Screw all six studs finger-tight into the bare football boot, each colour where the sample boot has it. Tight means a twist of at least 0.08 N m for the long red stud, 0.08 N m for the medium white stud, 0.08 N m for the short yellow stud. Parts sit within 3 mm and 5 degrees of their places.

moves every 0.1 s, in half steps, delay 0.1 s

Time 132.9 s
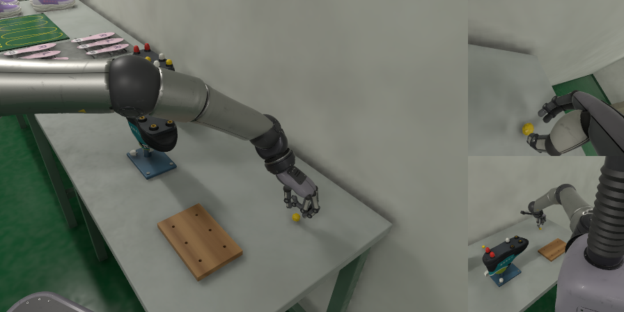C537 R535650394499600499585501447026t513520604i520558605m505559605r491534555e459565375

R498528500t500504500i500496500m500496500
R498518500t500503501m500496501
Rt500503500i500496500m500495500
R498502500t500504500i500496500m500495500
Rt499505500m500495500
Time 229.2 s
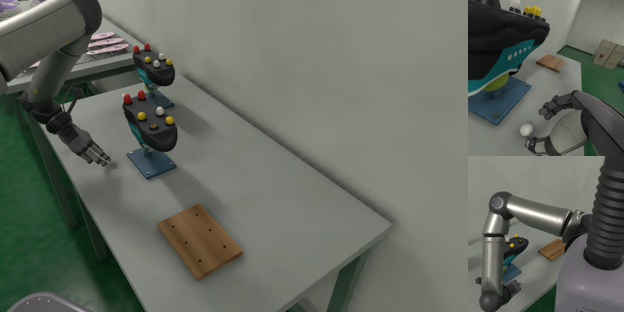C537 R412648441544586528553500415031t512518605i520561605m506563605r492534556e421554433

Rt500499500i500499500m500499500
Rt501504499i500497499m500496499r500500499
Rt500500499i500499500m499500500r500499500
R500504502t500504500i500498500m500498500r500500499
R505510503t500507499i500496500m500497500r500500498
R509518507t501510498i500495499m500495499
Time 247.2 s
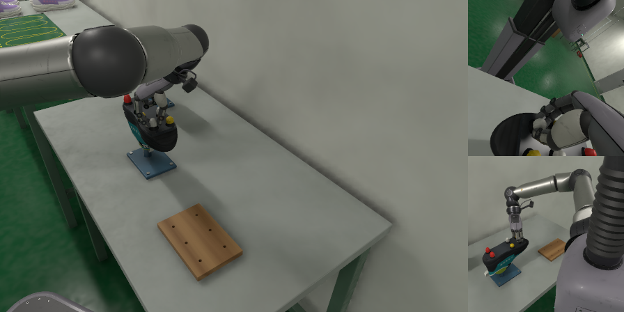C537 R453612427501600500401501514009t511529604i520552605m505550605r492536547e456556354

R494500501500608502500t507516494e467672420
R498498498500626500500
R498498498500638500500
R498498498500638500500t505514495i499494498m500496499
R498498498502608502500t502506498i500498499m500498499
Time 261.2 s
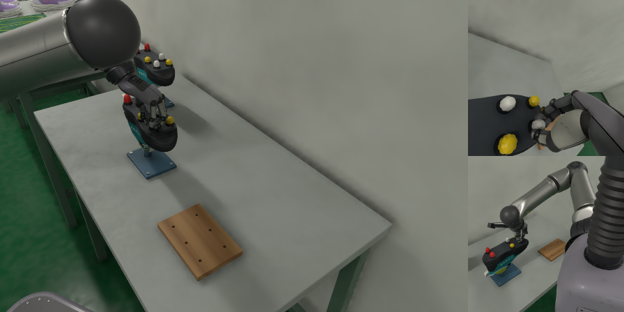C537 R452612425499600500580501441010t511527604i520549605m505550605r492534551e454539373

R496498501498628498500t503516494i499492497r500500498
R496498501500628498500r500500498
R498498500500628500500t504516495r500501498
R498498498500628500500m499493497
R498498498500628500500
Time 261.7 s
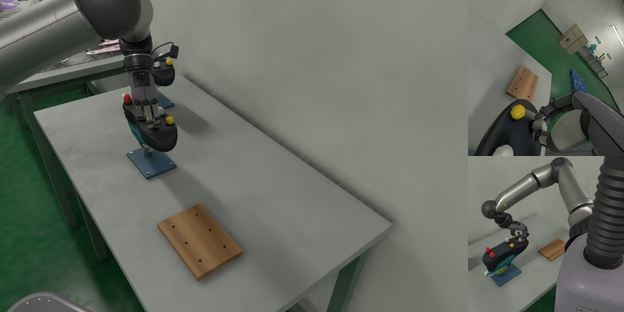C537 R452612426500600500503500400010t510528604i521548605m506551605r492534548e453539383

R498498498500628500500t506516495m499493497r500501499
R498498498500628500500
R498498500500628500500
R498498498500628500500
R498498498500628500500
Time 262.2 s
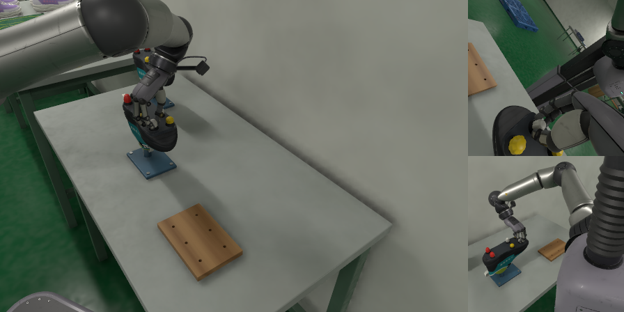C537 R452612427500600500418500443009t511528604i521549605m505550604r492535547e456544373

R497498496500628500500t505514495i498493498r500501499e507566388
R498500498500602500500t502507498i499497499m500497499r500501500
R496502499500564500500t500499500i500500499m500500499r500499500
R496502499500504498500t501498500i500502500m500502500r500499501e501514492
R496500501500446498500t501497500i500503500m500503500e502470546
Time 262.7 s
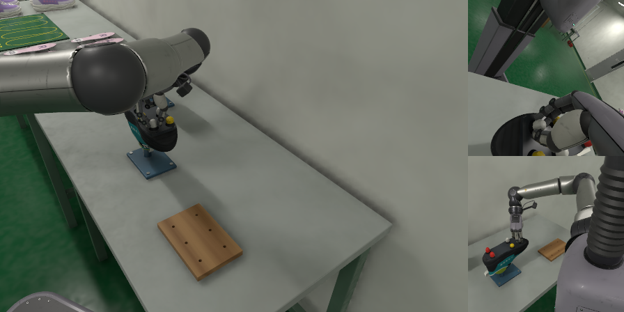C537 R453612426499600500401499516011t510526604i521549605m505551604r492536547e456554356

R496500501500406498500t501497500i500504500m500504500
R496500503500390500500t501495500i500507500m500506500r500499502
R496498503500388500500r500499505
R498498500500388500500t501498500i499504500
R498498500500388500500r500500505
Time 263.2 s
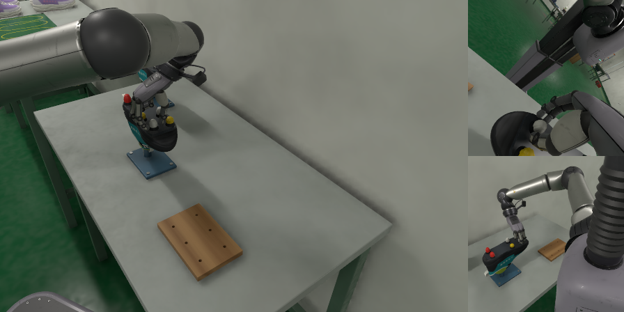C537 R452612426500600500415500447024t511521604i521557605m505558605r492534551e456544374

R498498500500388500500t501502500i499499500m500500501r500500504
R498498500500410500500t501505500i500496500m500496500
R498498500498440500500m500496500
R498498500500470500500i500496500m500495500
Rt500501500i500496500m500496500
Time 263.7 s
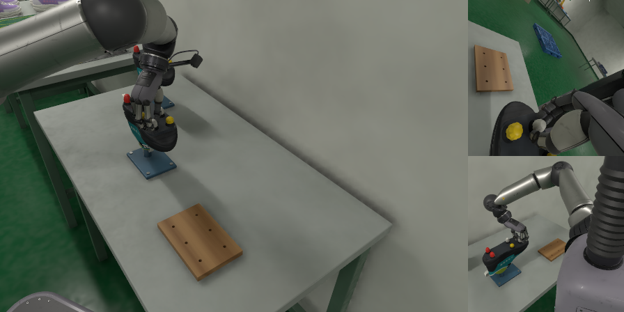C537 R452612426500600500468500405018t512525604i520554605m505555605r492534556e454541382

Rt500498500i500496500m500495500
Ri500496500m500495500
Ri500501500m500495500
Ri500501500m500497500
Rt501506499i499497499m500498499r500500499
Rt501512497i499493498m500495497r500500497
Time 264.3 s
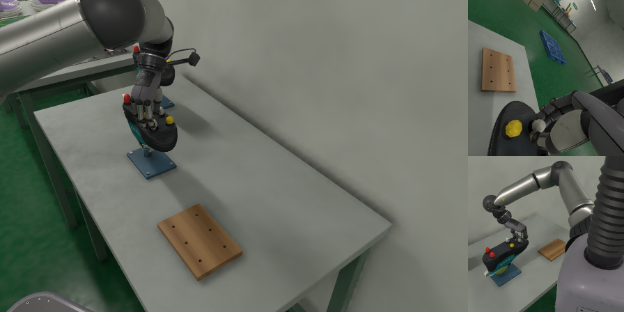C537 R451612426500600500471500404013t513525604i520550605m505549606r492534555e454541381

R498500500500518500500t501514496i499492498m500494496
R498500500500554500500t501510497i499495498m500495497r500500498
R500500500500588500500m500494497r500500498
R500500500500606500500i499496499r500500498
R498500500500612500500t503510497r500500498
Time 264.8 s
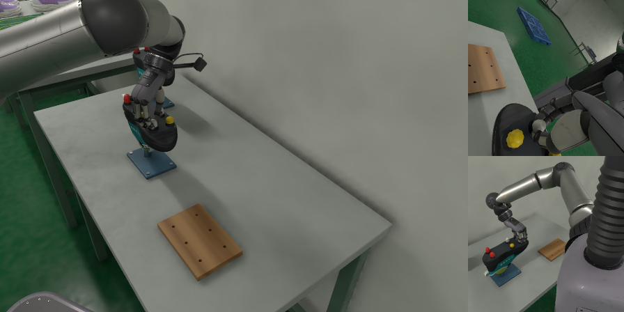C537 R452612426500600501427500432011t511526604i520550605m506550605r492534551e455543377

R498500500500612500500t504511497i499494498m499492497r500500498
R498498498498596500500t504513496i499493497m499492496r500500498
R498498498498558500500t504514496m499491496r500500498
R498500500500524500500r500501498
Ri498494498
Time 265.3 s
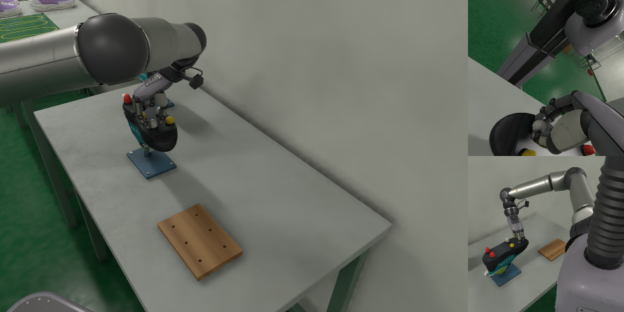C537 R452612427500600500403500478010t511526604i520549604m505549605r492535548e456548366

hold
R498498498500500500500m500493497r499501499
hold
R500500498500506500500t505523490i498488495m500489494
R500500498500516500500t507535480i497481491m500482489
